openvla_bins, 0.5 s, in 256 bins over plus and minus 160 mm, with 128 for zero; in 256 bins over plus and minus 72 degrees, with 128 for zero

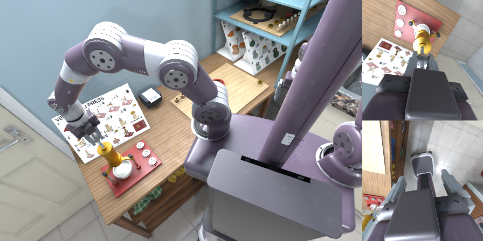R 457 -90 804, 12 60 79, 90 27 -34, 94. L -340 73 765, 11 61 78, -65 64 -41, 27. Base. Camera 948, -12 -60 -79

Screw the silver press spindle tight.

128 128 128 128 128 128 255 128 128 128 140 189 206 41 128 128 128
